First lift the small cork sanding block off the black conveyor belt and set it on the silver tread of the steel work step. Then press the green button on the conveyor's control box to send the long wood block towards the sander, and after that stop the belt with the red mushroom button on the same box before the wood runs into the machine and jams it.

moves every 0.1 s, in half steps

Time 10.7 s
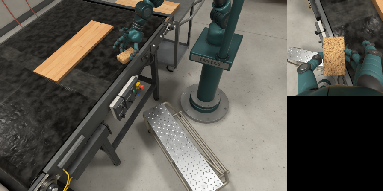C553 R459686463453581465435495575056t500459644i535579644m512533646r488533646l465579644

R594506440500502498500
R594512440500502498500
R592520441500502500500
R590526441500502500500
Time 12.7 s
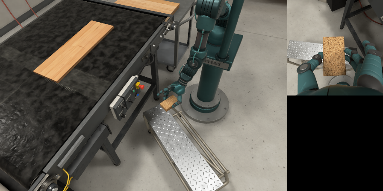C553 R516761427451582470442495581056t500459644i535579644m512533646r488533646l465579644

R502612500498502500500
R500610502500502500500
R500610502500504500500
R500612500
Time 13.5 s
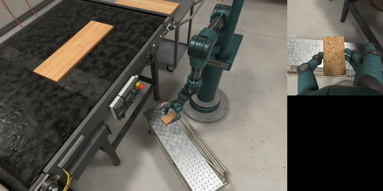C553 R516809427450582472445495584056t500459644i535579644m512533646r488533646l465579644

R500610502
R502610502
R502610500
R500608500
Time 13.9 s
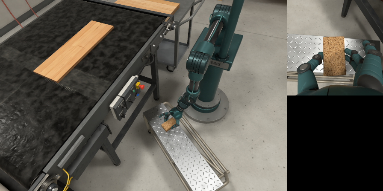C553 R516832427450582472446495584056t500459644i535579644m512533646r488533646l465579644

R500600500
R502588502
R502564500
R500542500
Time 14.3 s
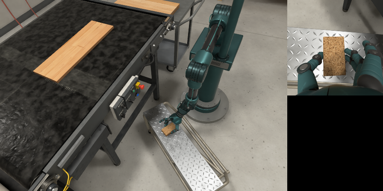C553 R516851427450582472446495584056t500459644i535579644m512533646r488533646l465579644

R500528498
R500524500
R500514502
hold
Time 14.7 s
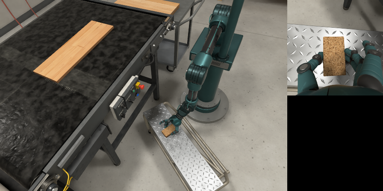C553 R516856427449582472446495584056t500459644i535579644m512533646r488533646l465579644

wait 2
Rt500526496i500499501m500480497r500478495l500499501
Rt500509502i500498501m500492501r500493501l500498501
Rt500490506i500497501m500511504r500511504l500497501
R500502498t500473503i500496502m500529503r500529503l500496502
Rt500467499i500497501m500531501r500531501
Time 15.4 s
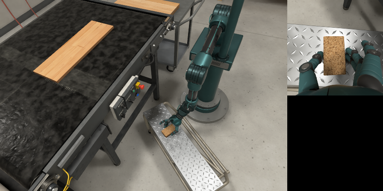C553 R516856427450582472446495584072t500453648i535576646m512543650r488542650l465577645

Rm500527497r500528497
R500502500498500500500t500484496m500516496l500496501
Rt500491497m500511497r500511497l500496501
Rt500493497l500495501
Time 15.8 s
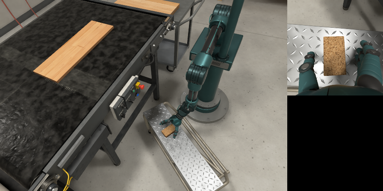C553 R516856427449582472446495584124t500429646i535574646m512571647r488570648l465577645

R502488502t500495498l500494502
R509466505
R513436506l500498501
R518412509l500501500
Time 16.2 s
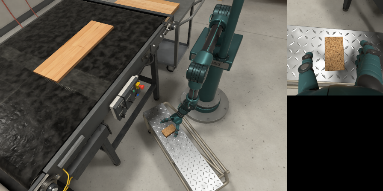C553 R517849428449581472446495584126t500424644i535574646m512574647r488574647l465572647

R511398506
R498394500500502500500
R485392492500510502500
R471396486500518502500
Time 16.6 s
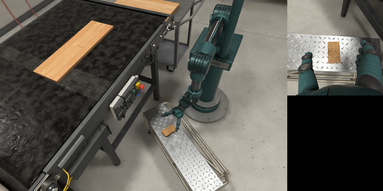C553 R518826429448581473448495585126t500424644i535574646m512574647r488574647l465574647

R464400479498524502500
R458400476498526502500
R457400474498526502500
R456400477498526502500
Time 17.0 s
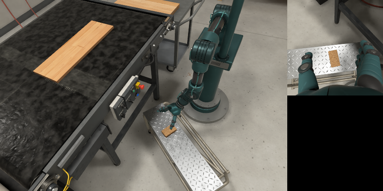C553 R509805424443580481464496593126t500424644i535574646m512574647r488574647l465574647

R456402477498524502500
R455402475498524502500
R456402477498526502500
R456402477498526502500
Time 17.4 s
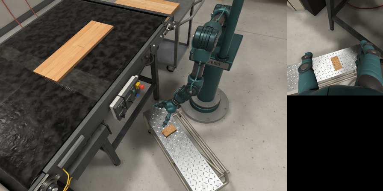C553 R500784420439579491482497598126t500424644i535574646m512574647r488574647l465574647

R456402477498526502500
R455402475499526504500
R455402475499524504500
R456402477498524502500
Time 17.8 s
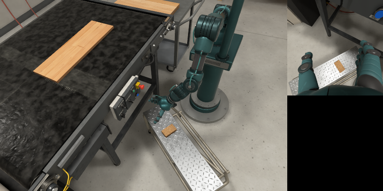C553 R490763415437578501500499600126t500424644i535574646m512574647r488574647l465574647

R458408478498524502500
R464420479498520502500
R475446486498514502500
R487470494
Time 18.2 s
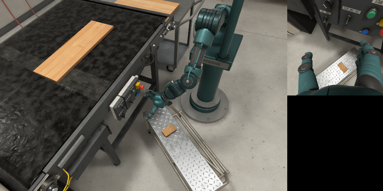C553 R483747411437577509515500599126t500424644i535574646m512574647r488574647l465574647

R496490499500502500500
hold
hold
hold
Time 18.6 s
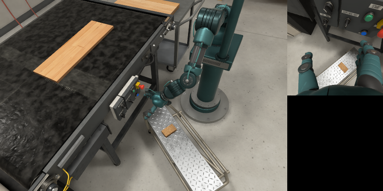C553 R482745411437577510515500599126t500424644i535574646m512574647r488574647l465574647

R478502512
R455502523500500502500
R444502529
R448500527
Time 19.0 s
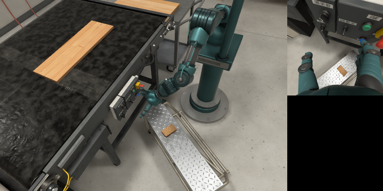C553 R474746415436577510515500599126t500424644i535574646m512574647r488574647l465574647

R459498523
R470498517
R478500512
R480502511
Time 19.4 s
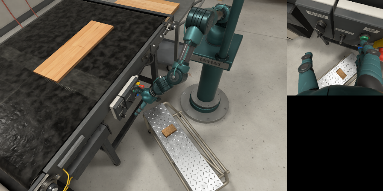C553 R467746419436576510516500599126t500424644i535574646m512574647r488574647l465574647

R487500508
R491500506500500500500
hold
hold
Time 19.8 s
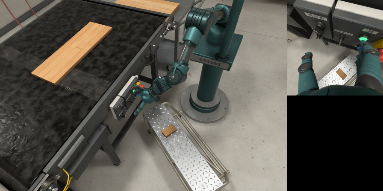C553 R467746419436576511517500598126t500424644i535573647m512574647r488574647l465574647

Ri500502500
hold
hold
hold
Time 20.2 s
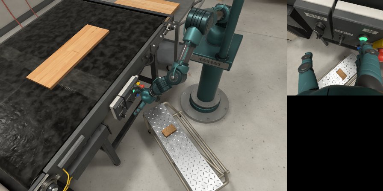C553 R467745419436576511518500598126t500424644i535573647m512574647r488574647l465574647

R506502497i500503499
R521502491
R532500483
R533498481i500500499
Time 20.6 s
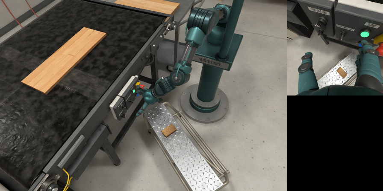C553 R471746417436576510516500599126t500424644i535575647m512574647r488574647l465574647

R535500480i500499500
R536500482
R536500486
R536500494
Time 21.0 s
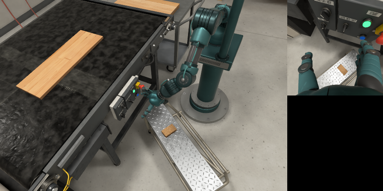C553 R479746413436576510516500599126t500423644i535574647m512574647r488574647l465574647

R532502509
R526502524
R519502531
R516502536
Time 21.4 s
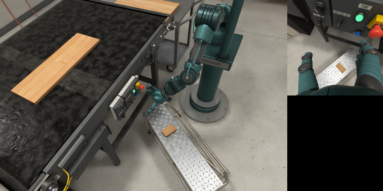C553 R484746418436576510516500599126t500423644i535574647m512574647r488574647l465574647

R512502537
R507502533
R494500525
R481500519
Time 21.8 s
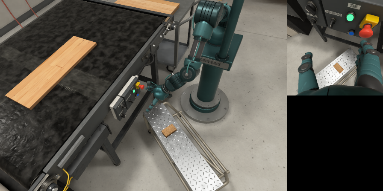C553 R484746425436576510516500599126t500423644i535574647m512574647r488574647l465574647

R472500517
R474500514
R480500511
R487502506
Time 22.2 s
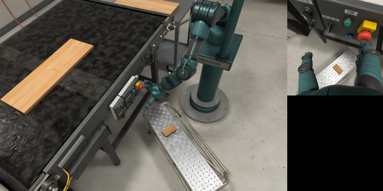C553 R481746427437577511517500599126t500423644i535574647m512574647r488574647l465574647

hold
hold
hold
R519494491
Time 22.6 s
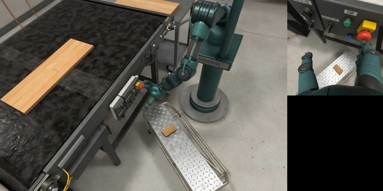C553 R480746427436576512518500598126t500423644i535573647m512574647r488574647l465574647

R549486474
R576478457
R584476452
R580478455
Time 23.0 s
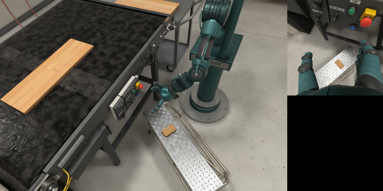C553 R496741418436576510516500599126t500423644i535574647m512574647r488574647l465574647

R563484466
R535492480
R513498492
hold
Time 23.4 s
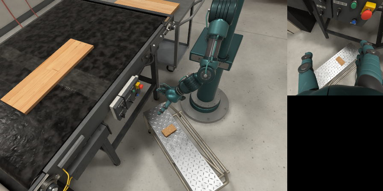C553 R502740414436576510516500599126t500423644i535574647m512574647r488574647l465574647

hold
R500500500
hold
hold
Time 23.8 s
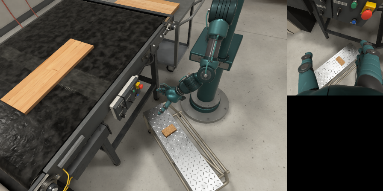C553 R502740414436577510516500599126t500423644i535574647m512574647r488574647l465574647

hold
hold
hold
hold
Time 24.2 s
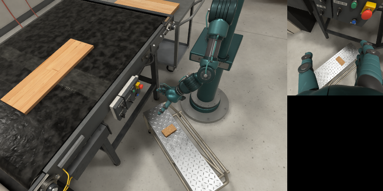C553 R502740414436577510516500599126t500423644i535574647m512574647r488574647l465574647

done
